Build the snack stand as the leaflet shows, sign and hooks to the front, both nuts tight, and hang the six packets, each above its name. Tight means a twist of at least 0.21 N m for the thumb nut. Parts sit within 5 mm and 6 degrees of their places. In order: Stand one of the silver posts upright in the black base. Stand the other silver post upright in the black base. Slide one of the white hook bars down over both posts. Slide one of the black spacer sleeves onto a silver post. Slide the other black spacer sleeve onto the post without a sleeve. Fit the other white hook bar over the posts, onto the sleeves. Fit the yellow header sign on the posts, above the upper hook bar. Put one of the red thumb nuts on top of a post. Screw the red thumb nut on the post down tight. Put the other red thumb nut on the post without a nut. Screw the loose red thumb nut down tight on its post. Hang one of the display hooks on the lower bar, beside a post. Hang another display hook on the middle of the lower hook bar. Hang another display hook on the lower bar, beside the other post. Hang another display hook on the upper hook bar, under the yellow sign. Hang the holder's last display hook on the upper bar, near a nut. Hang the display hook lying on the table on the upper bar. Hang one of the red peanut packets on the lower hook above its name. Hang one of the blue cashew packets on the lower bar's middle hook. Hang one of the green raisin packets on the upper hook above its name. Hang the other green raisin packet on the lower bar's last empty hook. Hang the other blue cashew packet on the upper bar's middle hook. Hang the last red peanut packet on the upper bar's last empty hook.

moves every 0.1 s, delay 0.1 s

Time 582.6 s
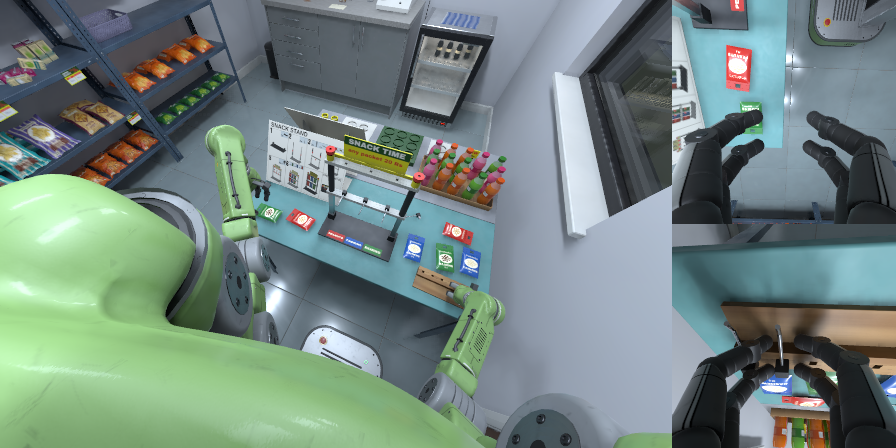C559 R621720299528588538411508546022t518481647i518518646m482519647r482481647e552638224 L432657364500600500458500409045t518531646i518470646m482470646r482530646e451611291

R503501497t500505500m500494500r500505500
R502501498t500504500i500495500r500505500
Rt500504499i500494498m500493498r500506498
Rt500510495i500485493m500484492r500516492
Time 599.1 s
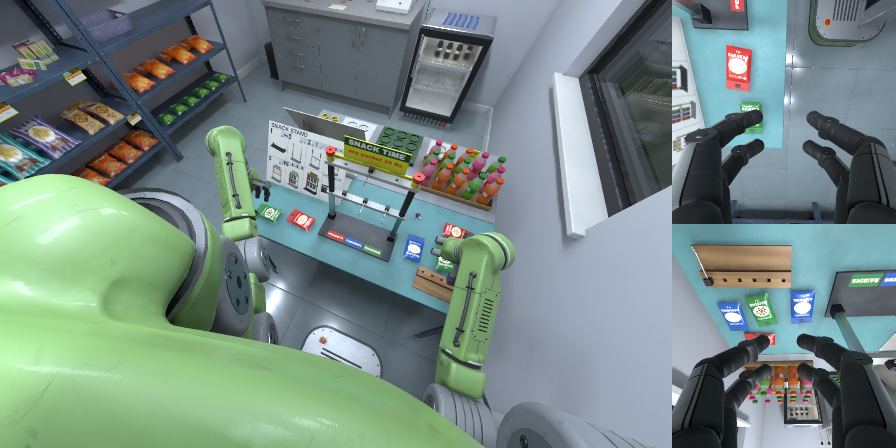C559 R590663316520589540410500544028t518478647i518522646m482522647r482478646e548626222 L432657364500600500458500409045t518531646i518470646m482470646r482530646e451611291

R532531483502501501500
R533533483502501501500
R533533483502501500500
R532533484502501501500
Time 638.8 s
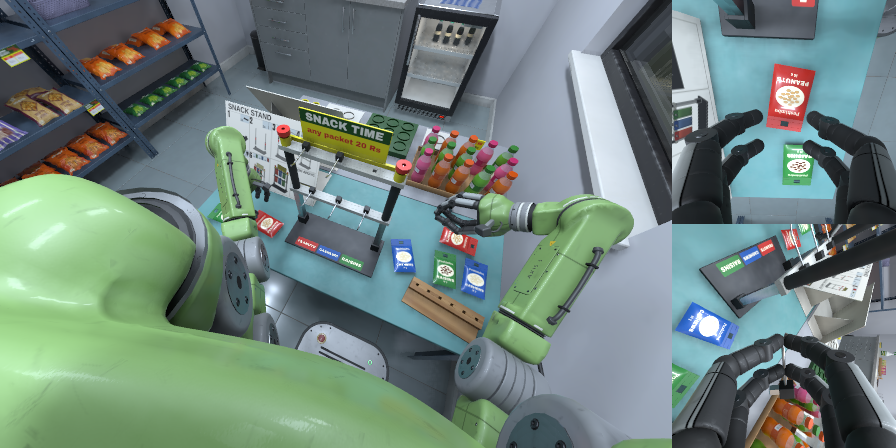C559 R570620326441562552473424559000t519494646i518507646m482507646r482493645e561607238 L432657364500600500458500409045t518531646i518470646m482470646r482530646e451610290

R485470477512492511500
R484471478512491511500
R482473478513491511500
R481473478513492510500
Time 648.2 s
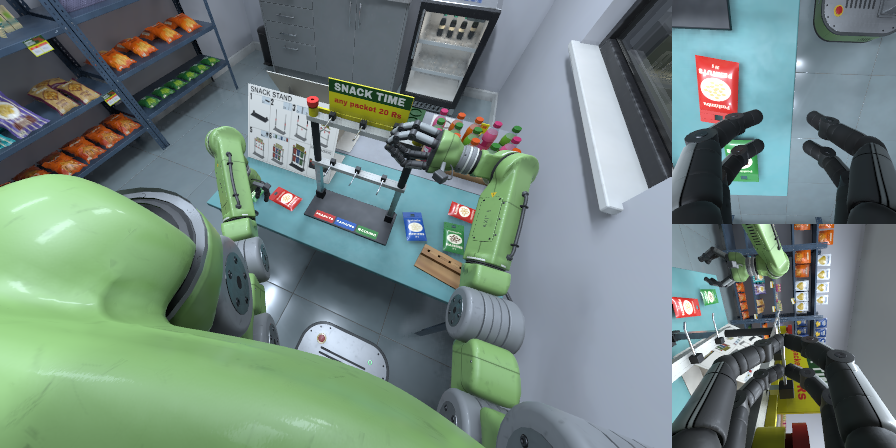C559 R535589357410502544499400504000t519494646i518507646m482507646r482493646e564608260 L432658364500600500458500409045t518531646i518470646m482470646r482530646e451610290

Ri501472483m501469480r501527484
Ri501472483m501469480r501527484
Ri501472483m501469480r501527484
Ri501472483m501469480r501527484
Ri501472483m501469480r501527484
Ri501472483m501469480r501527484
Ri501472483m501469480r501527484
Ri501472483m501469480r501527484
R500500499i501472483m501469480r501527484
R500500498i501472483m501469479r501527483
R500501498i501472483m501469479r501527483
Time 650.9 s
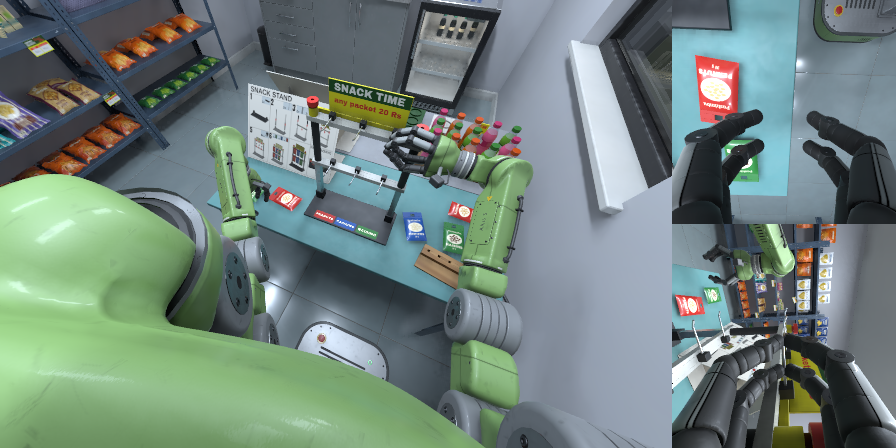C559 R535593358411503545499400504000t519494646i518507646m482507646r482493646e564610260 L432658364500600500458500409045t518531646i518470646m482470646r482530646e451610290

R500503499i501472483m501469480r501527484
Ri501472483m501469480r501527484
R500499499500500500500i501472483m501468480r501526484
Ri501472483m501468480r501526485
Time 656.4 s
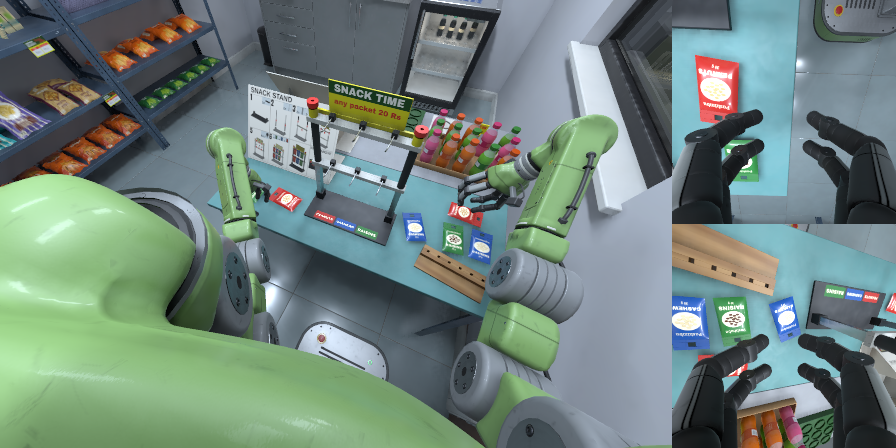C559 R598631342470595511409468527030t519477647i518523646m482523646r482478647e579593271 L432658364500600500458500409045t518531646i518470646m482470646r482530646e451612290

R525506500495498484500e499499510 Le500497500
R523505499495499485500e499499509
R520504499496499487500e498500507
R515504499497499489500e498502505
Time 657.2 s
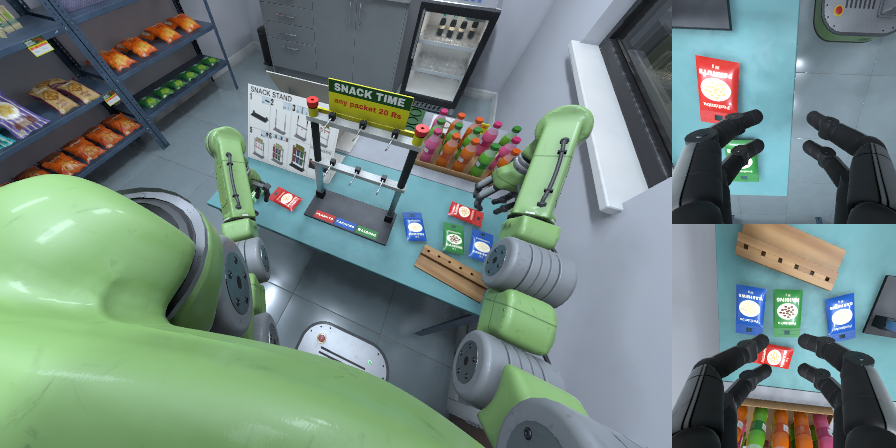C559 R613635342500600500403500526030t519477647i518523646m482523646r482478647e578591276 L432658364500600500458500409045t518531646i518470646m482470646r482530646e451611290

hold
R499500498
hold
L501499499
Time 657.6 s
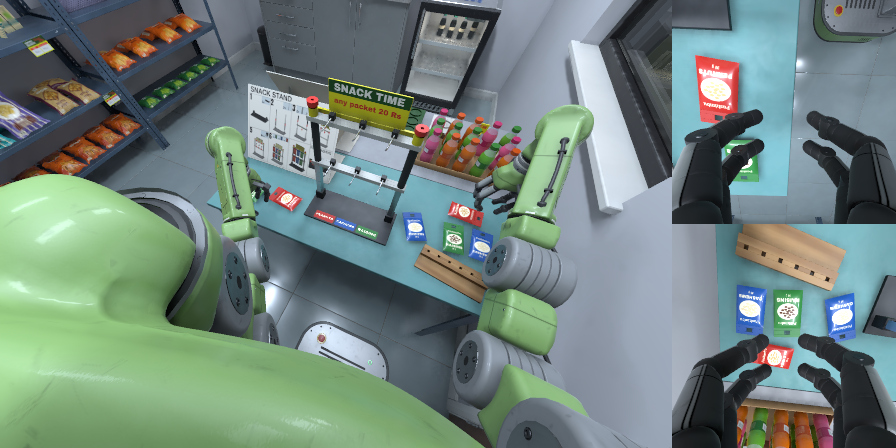C559 R613635342500600499403500526030t519477647i518523646m482523646r482478647e578591276 L432658364500600500458500409045t518531646i518470646m482470646r482530646e451611290

L502499499 B499501500
L504499499 B498503500
L505499499 B497505500
L506500499 B497507500
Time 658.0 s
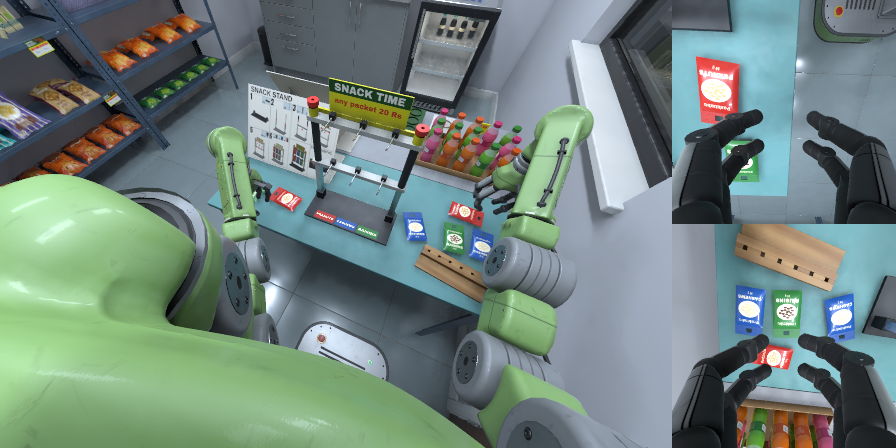C559 R613635342499600500403500526030t519477647i518523646m482523646r482478647e578591276 L433657364500600500458500409045t518531646i518470646m482470646r482530646e451610290

L508500500 B496508500
L510500501 B495509500
L512499501 B494510500
L513499500 B494512500
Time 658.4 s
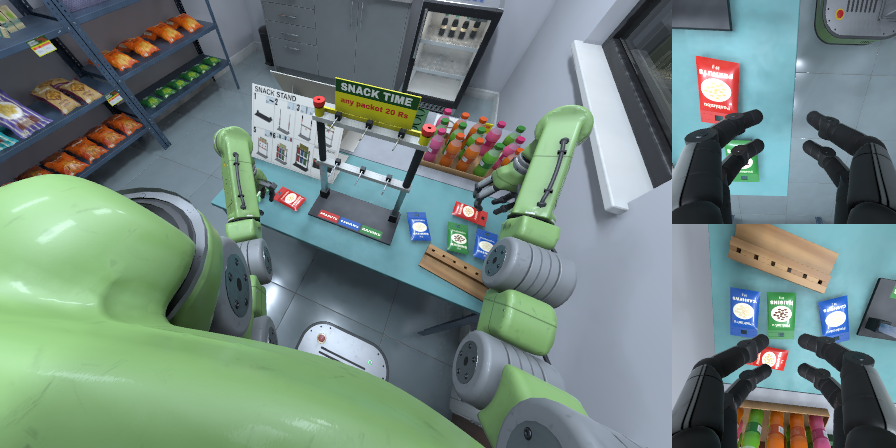C559 R613635342500600499403500526030t519477647i518523646m482523646r482478647e579591276 L437658364500600500458500409045t518531646i518470646m482470646r482530646e453610290

L514499500 B494513500
L514500500 B493513500
L516500500 B492514500
R500499499 L516499500 B492514500
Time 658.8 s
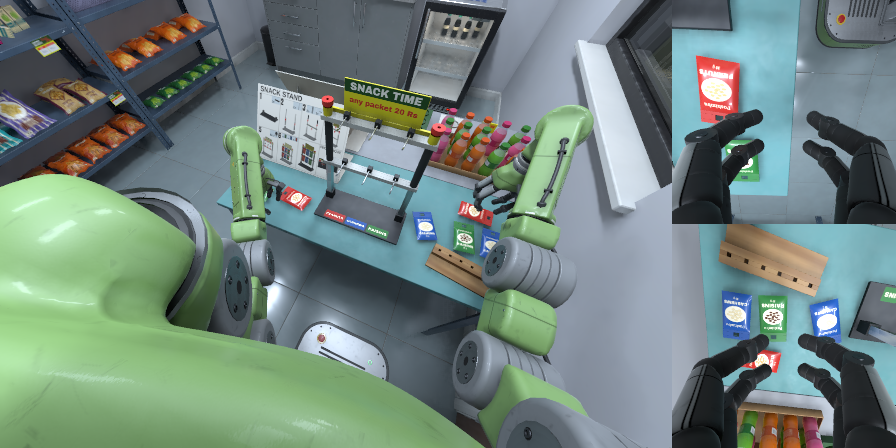C559 R613635342500600499403500526030t519477647i518523646m482523646r482478647e579591276 L443658364500600500458500409045t518531646i518470646m482470646r482530646e455610289

L517499500 B492515500
L517500501 B492515500
L517499501 B492515500
L515499501 B493514500
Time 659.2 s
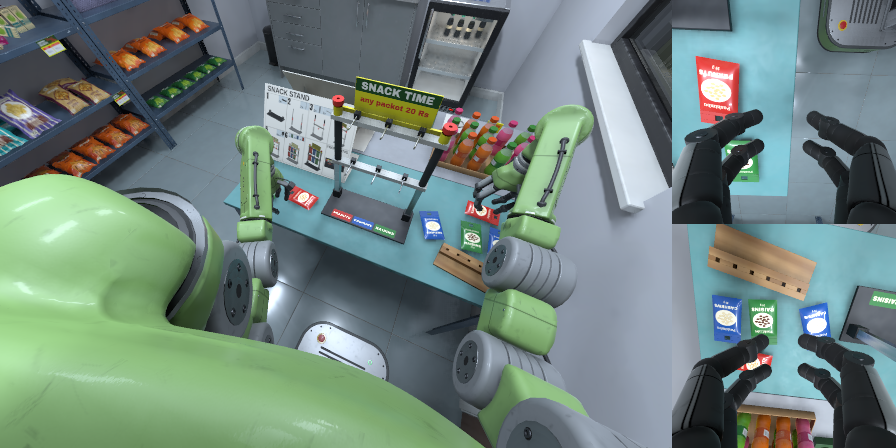C559 R613635342500600500403500526030t519477647i518523646m482523646r482478647e579591276 L450658365500600500458500409045t518531646i518470646m482470646r482530646e457610289

L515499500 B493514501
L515499500 B493513500
L515499500 B493513500
L513499500 B494512500
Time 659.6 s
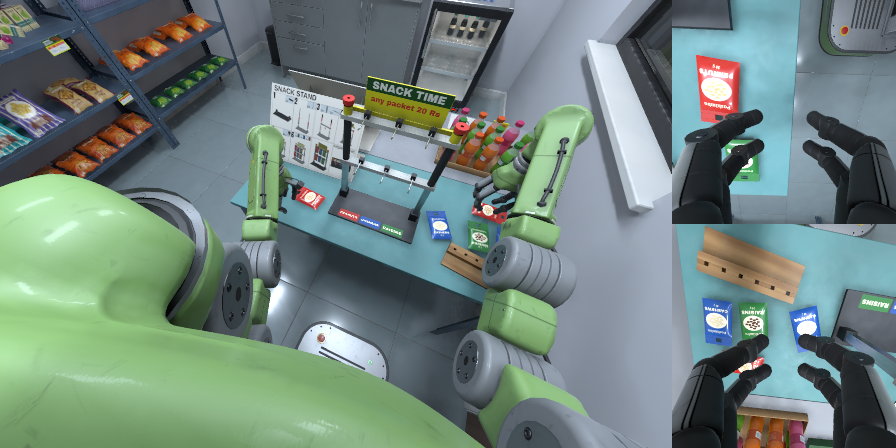C559 R613635342500600499403500526030t519477647i518523646m482523646r482478647e579591276 L457658365500600500458500409045t518531646i518470646m482470646r482530646e459609289

L511499500 B494510500
L510500500 B495509500
L510499499 B496508500
L507499499 B497506500
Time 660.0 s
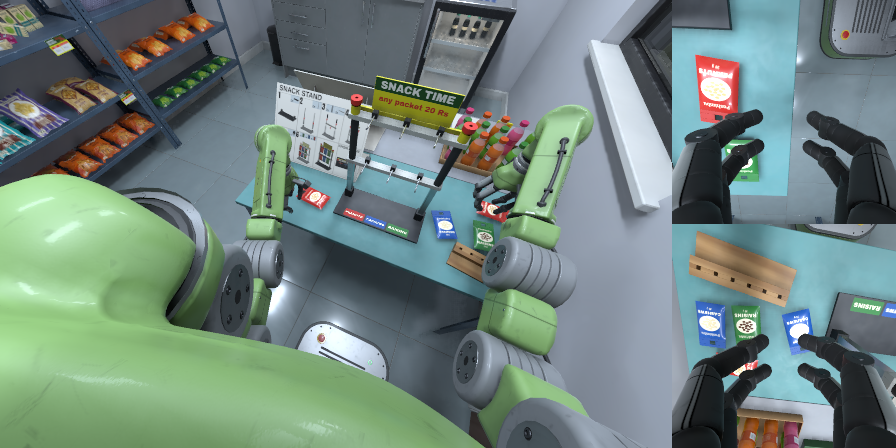C559 R613635342500600500403500526030t519477647i518523646m482523646r482478647e579591276 L462658366500600500458500409045t518531646i518470646m482470646r482530646e460609289

L505500500 B497504500
B498503500
L502499499
hold
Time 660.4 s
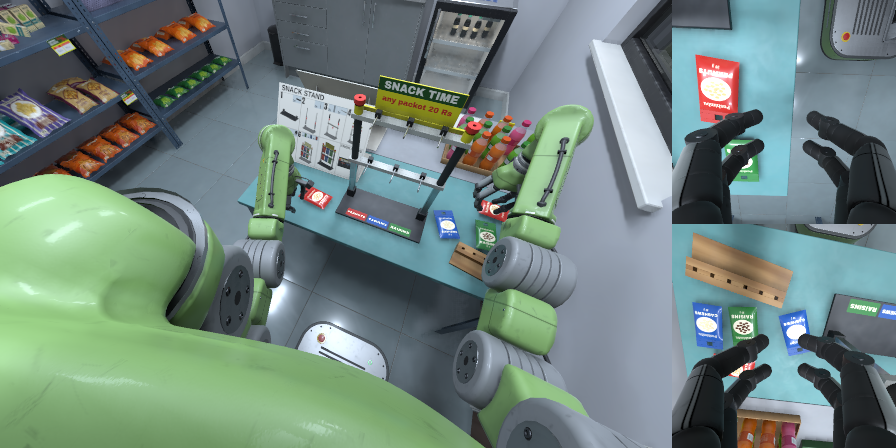C559 R613635342500600500403500526030t519477647i518523646m482523646r482478647e578591276 L464658366500600500458500409045t518531646i518470646m482470646r482530646e460609290

hold
hold
R500501499
R499504498e500505501 L499498499e500502502
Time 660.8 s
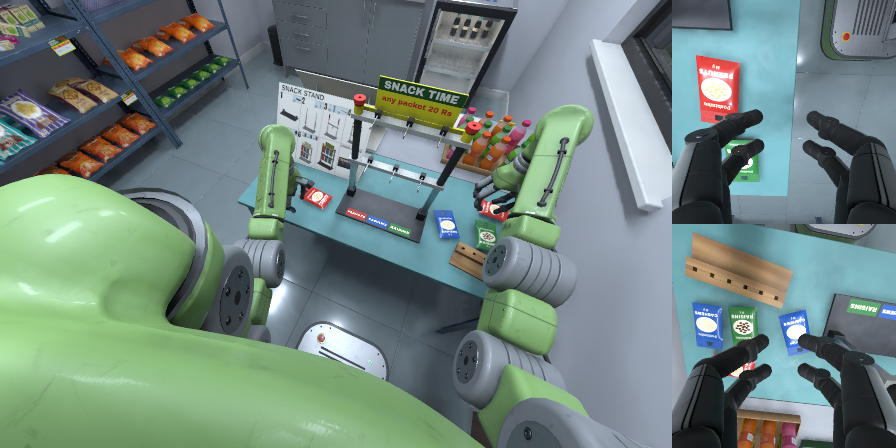C559 R613635342500600500403500526030t519477647i518523646m482523646r482478647e578591276 L464658366500600500458500409045t518531646i518470646m482470646r482530646e460609289

R499508498e500509501 Le501505503
R500512499e501513502 Le501506503
R500514499e501515502 Le501505503
R500517499e501516501 Le501504503
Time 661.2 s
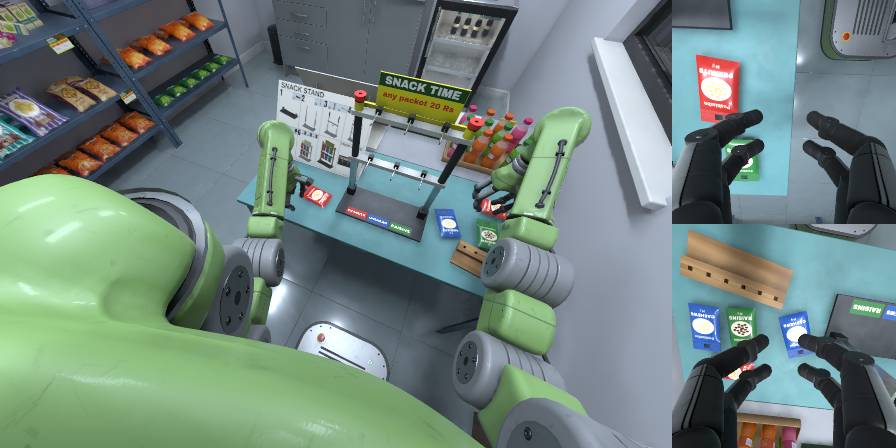C559 R613636342500600500403500526030t519477647i518523646m482523646r482478647e578592276 L464654366500600500458500409045t518531646i518470646m482470646r482530646e460607290

R500514499e501513501 Le501504503
R500509499e501509501 Le501504503
R499505498e501506501 Le501504503
R499505498e501506501 Le501505503
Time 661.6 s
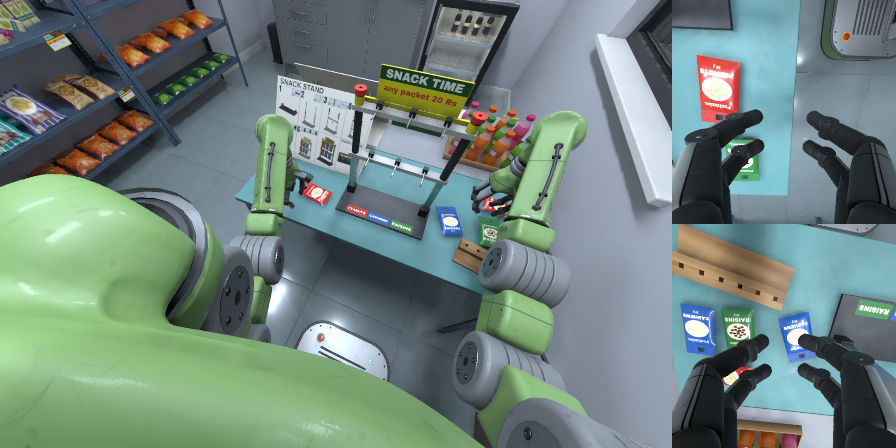C559 R613638342499600500403500526030t519477647i518523646m482523646r482478647e578594276 L463651366500600500458500409045t518531646i518470646m482470646r482530646e460605290

R500506499e501507501 Le501506503
R500508499e501507502 Le501506503
R500507499e501506501 Le501506503
R500506499e501507501 Le501506503
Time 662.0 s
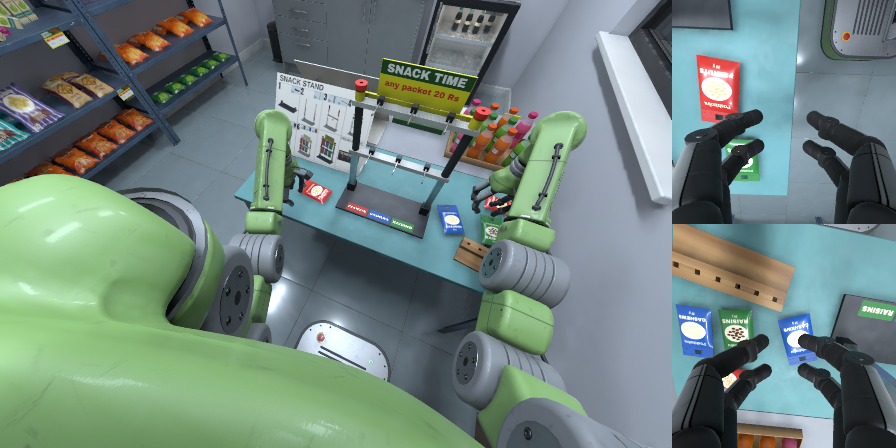C559 R613638342499600500403500526030t519477647i518523646m482523646r482478647e578594276 L464648366500600500458500409045t518531646i518470646m482470646r482530646e460605291

R499507498e501508501 Le501507504
R499507498e501508501 Le501507504
R500507499e501508502 Le501507504
R500508499e501509502 L500500499e501508504
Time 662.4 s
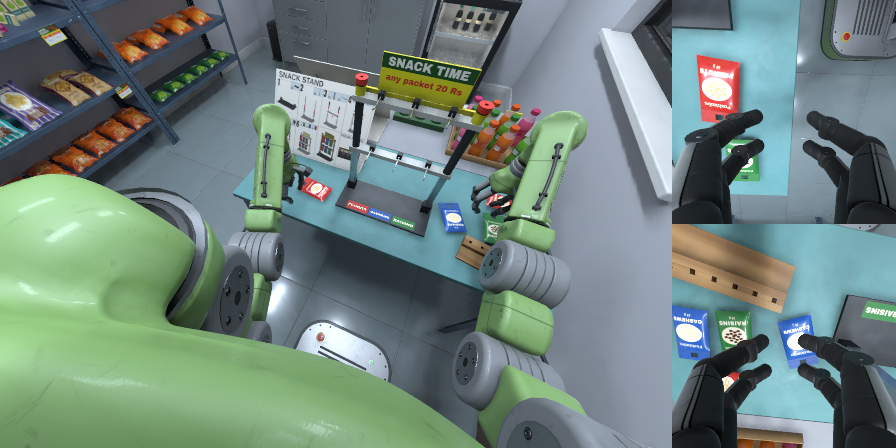C559 R613638342499600500403500526030t519477647i518523646m482523646r482478647e578593276 L463644366500600500458500409045t518531646i518470646m482470646r482530646e460604292

R500510499e501510501 Le501508504
R500508499e501509501 Le501507504
R500504499e501506502 Le501505503
Re501503502 Le501503503
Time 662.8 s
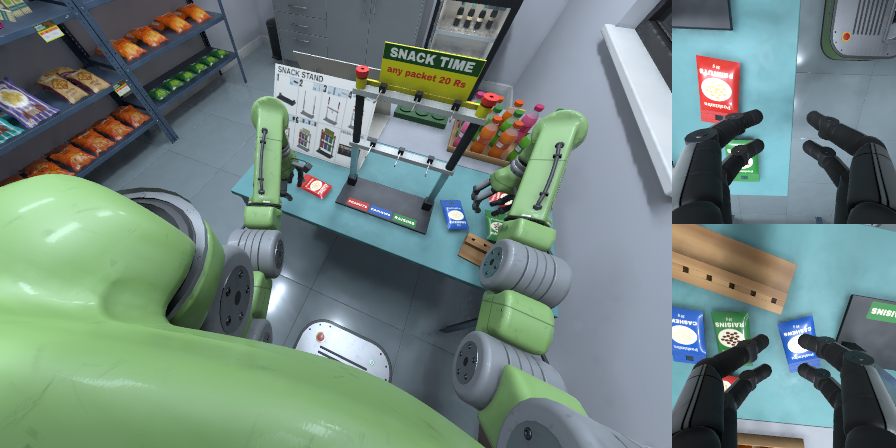C559 R613637342500600499403500526030t519477647i518523646m482523646r482478647e578593276 L464640366500600500458500409045t518531646i518470646m482470646r482530646e460603293

hold
hold
hold
L505503504500501500500t500506500i500493500m500493500r500507500
L510506510500502500500t500512500i500488500m500488500r500513500
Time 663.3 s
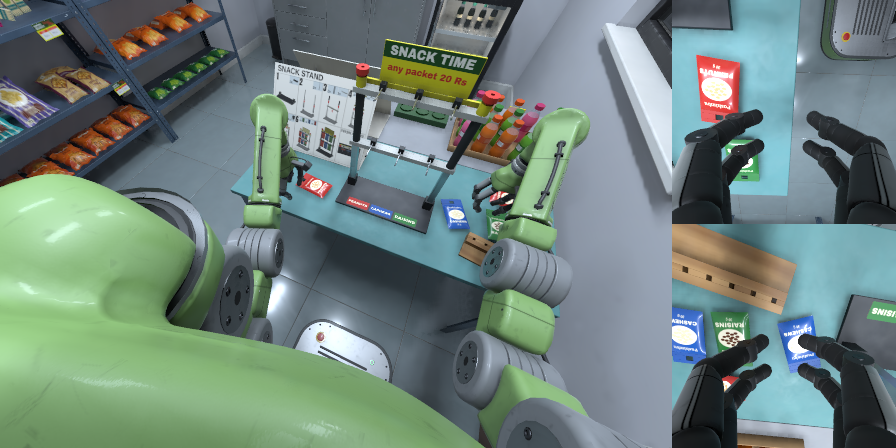C559 R613636342500600500403500526030t519477647i518523646m482523646r482478647e578593276 L464639366500600500458500409045t518531646i518470646m482470646r482530646e460603293

L515508517500503500500t500516500i500483500m500483500r500517500
L519510522500504500500t500517500i500482500m500482500r500518500
L521510524501504500500t500513500i500486500m500486500r500514500
L521510524501504500500
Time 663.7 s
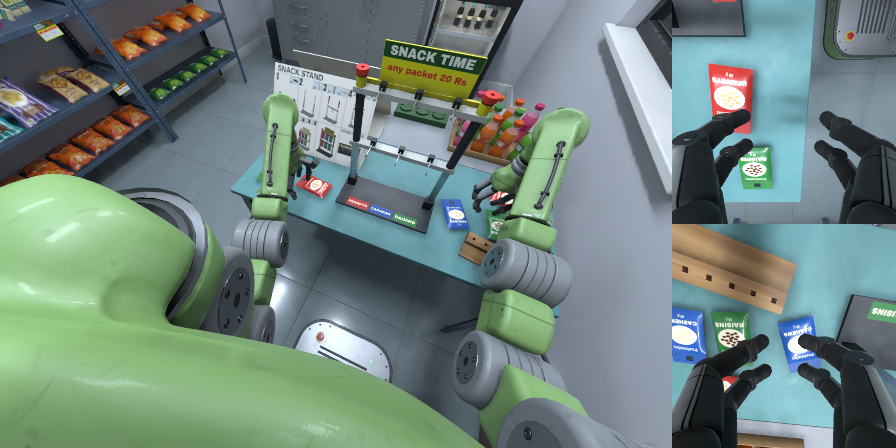C559 R613637342500600500403500526030t519477647i518523646m482523646r482478647e578593276 L470643373500600499454499411078t518548646i518453647m482454647r482547647e462604300

L521510523501505500500
L520510523501505500500
L518509521501504499500
L516507518501503499500
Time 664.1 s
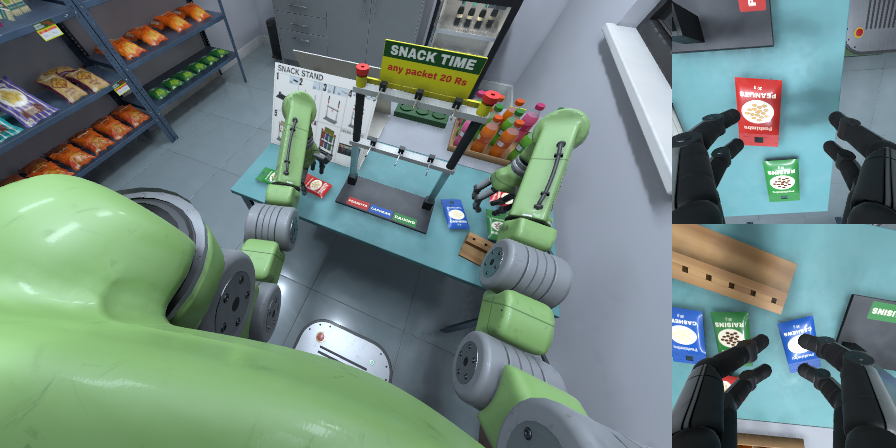C559 R613637342500600500403500526030t519477647i518523646m482523646r482478647e578593276 L479648383500600499448499414093t518555646i518446647m482446647r482555646e467605310

L513505513502503500500
L509503508
L505501503
hold
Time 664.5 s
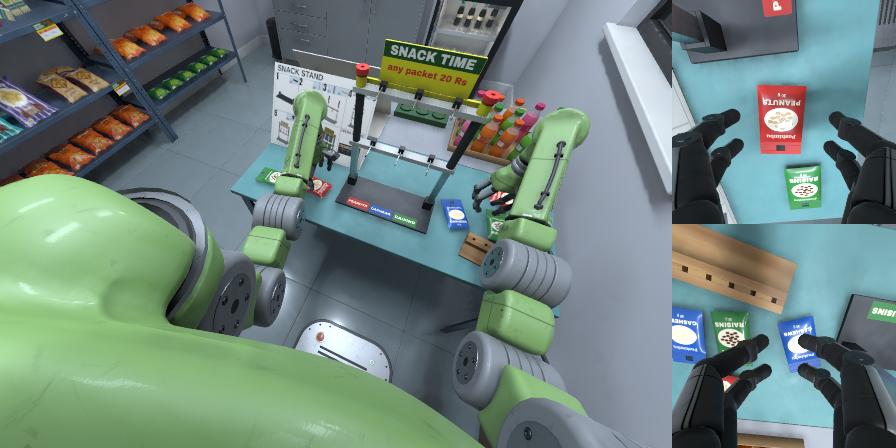C559 R613637342500600500403500526030t519477647i518523646m482523646r482478647e578593276 L484651389500600499445499416094t518555646i518445646m482446647r482555646e469605315

hold
hold
R499502499 L499502499
R499508499e501509501 L499508499e500508502
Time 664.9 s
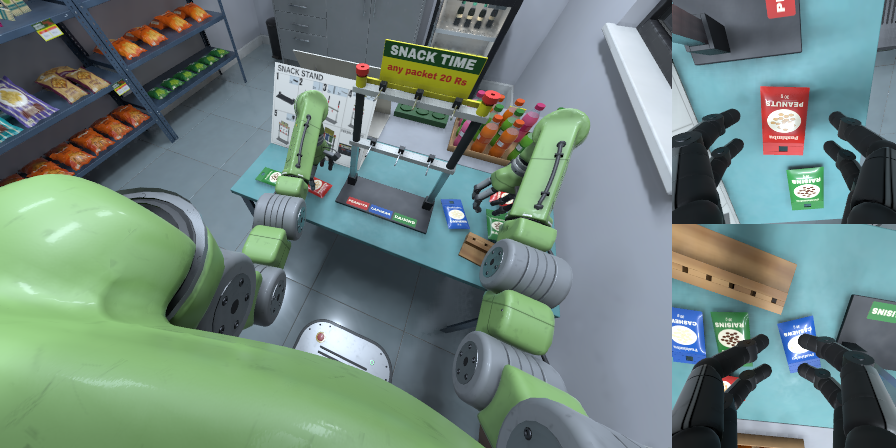C559 R613637342500600500403500526030t519477647i518523646m482523646r482478647e578593276 L485651389500600500445500416094t518555646i518445646m482446647r482555646e470605315

R500516499e501517501 L500516499e500516502
R500520499e501520501 L500520499e500520502
R500517499e501518501 L500517499e500518503
R500510499e501511501 L500509499e500511502
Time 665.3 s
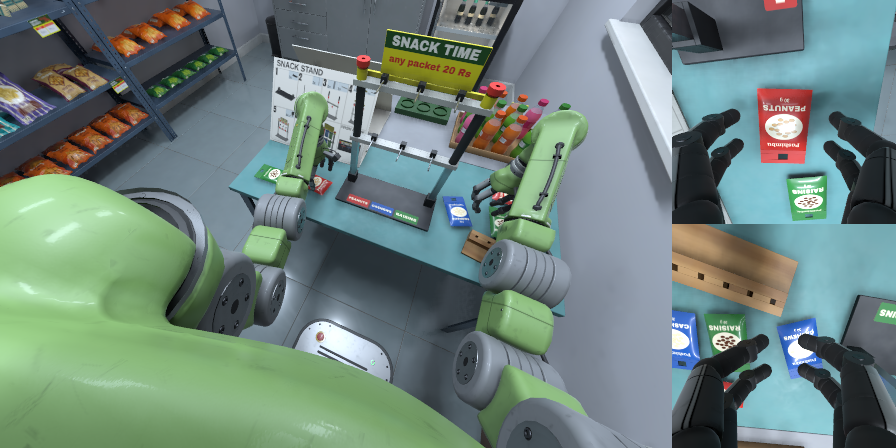C559 R613637342500600500403500526030t519477647i518523646m482523646r482478647e578594276 L485651389500600500445500416094t518555646i518445646m482446647r482555646e470605315

hold
hold
R499499498
hold
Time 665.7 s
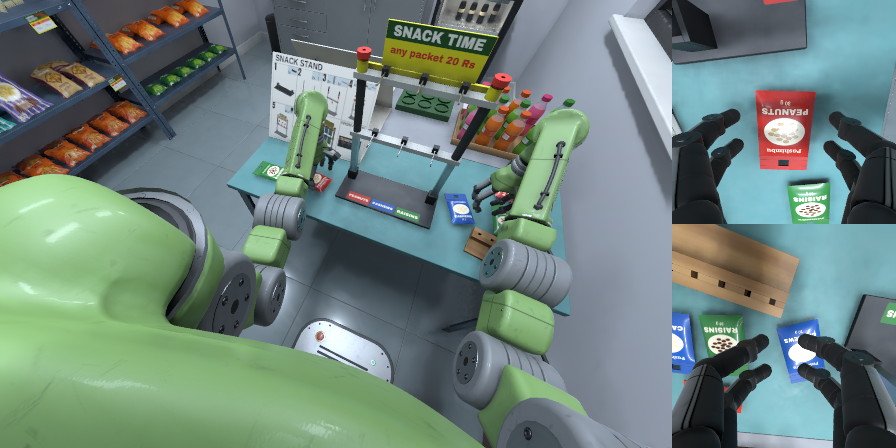C559 R613637342500600500403500526030t519477647i518523646m482523646r482478647e578594276 L485651389500600500445500416094t518555646i518445646m482446647r482555646e470605315

hold
L500501499
L499504499
L499505499
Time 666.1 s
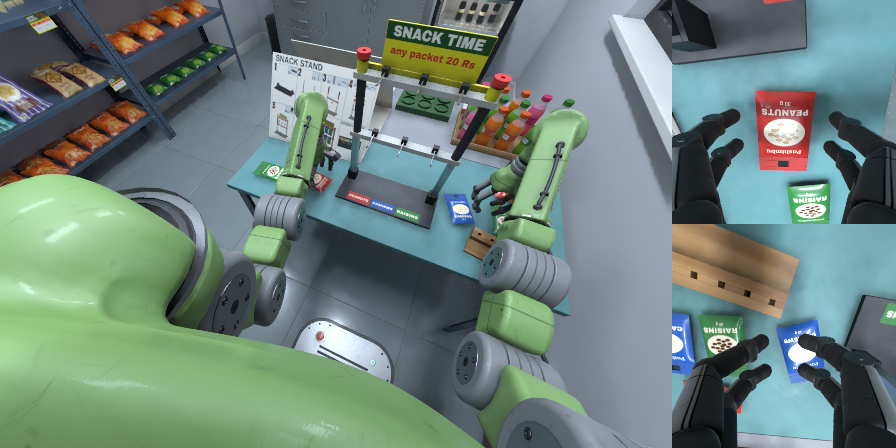C559 R613637342500600500403500526030t519477647i518523646m482523646r482478647e578594276 L485651389500600500445500416094t518555646i518445646m482446647r482555646e470605315

L499505500499500500500
L499505500
L499506499
L499505499
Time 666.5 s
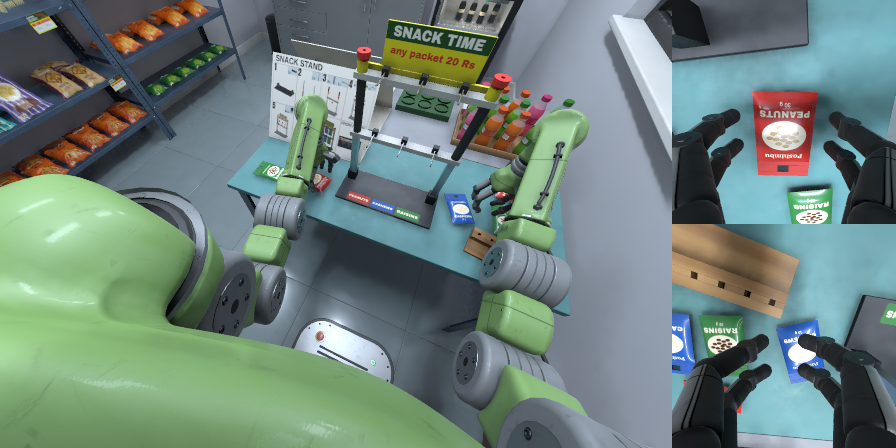C559 R613637342500600500403500526030t519477647i518523646m482523646r482478647e578594276 L485654390500600499445499416094t518555646i518445646m482446647r482555646e469606316

L498504499
L498505499
L499506499
L500505499
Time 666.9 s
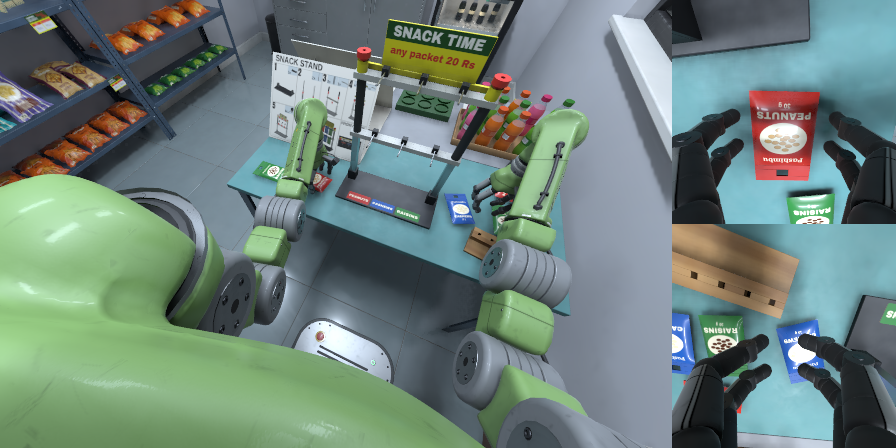C559 R613637342500600500403500526030t519477647i518523646m482523646r482478647e578594276 L484657390500600499445499416094t518555646i518445646m482446647r482555646e469607315

L500503499
L500502499
L500501499
hold
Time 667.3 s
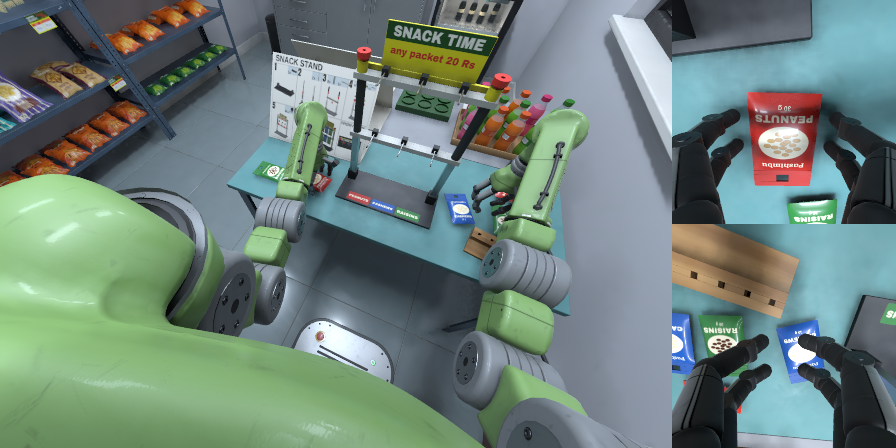C559 R613637342500600500403500526030t519477647i518523646m482523646r482478647e578594276 L484658390500600499445499416094t518555646i518445646m482446647r482555646e469608315

hold
Lt500492500i500505500m500504500r500495500
Lm500505500
Li500505500m500505500r500495500
Lt500499500i500505500m500505500r500495500
Li500505500m500505500r500495500
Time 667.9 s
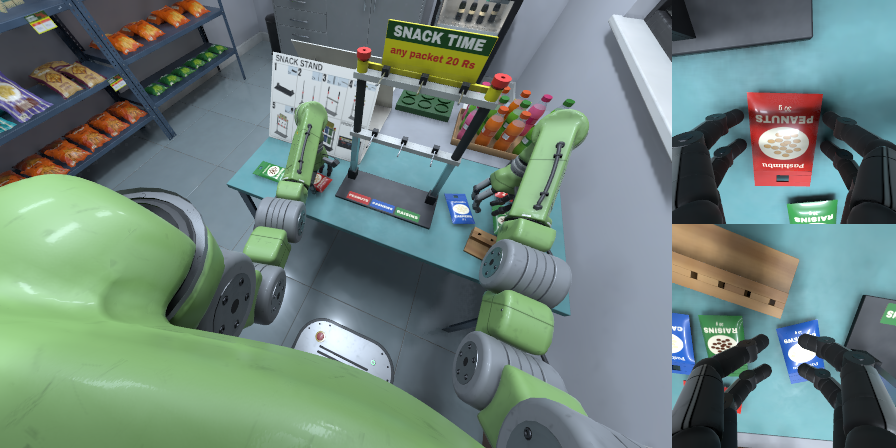C559 R613637342500600500403500526030t519477647i518523646m482523646r482478647e578594276 L484658390500600499445499416082t518548646i518450646m482450647r482550646e469608315

Lt500500501i500505500m500505500r500495500
Lt500498500i500505500m500505500r500495500
Lt500497500i500505500m500505500r500495500
Lt500496500i500505500m500505500r500495500
